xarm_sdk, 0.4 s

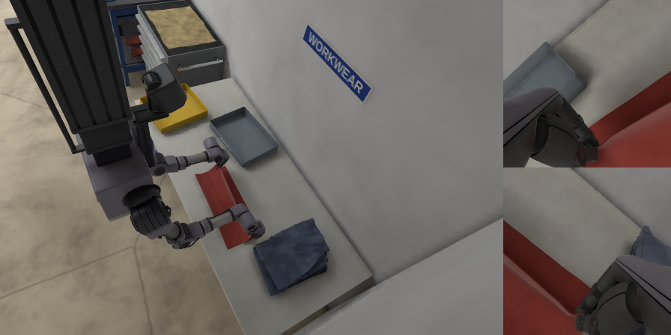R 513 -243 868, -20 -1 -98, 98 -1 -20, 0, tips 14 38 125, 21 49 125, 5 48 126, -11 47 122, -28 48 109. L 547 209 873, -21 1 -98, -98 0 21, 0, tips 14 -40 125, 21 -50 125, 5 -48 126, -11 -47 122, -28 -48 109. Base. Camera -22 -703 2415, 39 43 -81, 86 -48 16
right.set_servo_cartesian([513.0, -243.4, 868.3, -168.2, 0.8, 89.8])
right.set_gripper_position(0)
right.move_thumb(13.8, 38.3, 124.9)
right.move_index(20.5, 48.7, 125.1)
right.move_middle(5.0, 48.3, 125.9)
right.move_ring(-10.7, 46.7, 121.7)
right.move_little(-28.3, 48.2, 109.5)
left.set_servo_cartesian([547.0, 209.2, 873.1, 168.0, 0.7, -90.4])
left.set_gripper_position(0)
left.move_thumb(14.1, -40.2, 124.7)
left.move_index(20.6, -49.9, 125.5)
left.move_middle(5.0, -48.4, 126.3)
left.move_ring(-10.7, -46.7, 121.8)
left.move_little(-28.3, -48.1, 109.2)
base.move(0.0, 0.0, 0.0)

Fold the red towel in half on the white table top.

right.set_servo_cartesian([537.2, -245.3, 847.0, -165.5, 1.9, 90.2])
right.move_thumb(17.4, 63.0, 114.5)
right.move_index(19.5, 35.4, 119.2)
right.move_middle(5.0, 41.3, 122.1)
right.move_ring(-11.2, 47.5, 121.7)
right.move_little(-28.3, 48.5, 109.4)
left.set_servo_cartesian([574.4, 208.0, 848.3, 165.4, 1.8, -90.9])
left.move_thumb(17.6, -63.7, 114.5)
left.move_index(19.7, -36.2, 119.6)
left.move_middle(5.0, -41.0, 122.1)
left.move_ring(-11.2, -47.3, 121.7)
base.move(0.1, 0.0, 0.0)
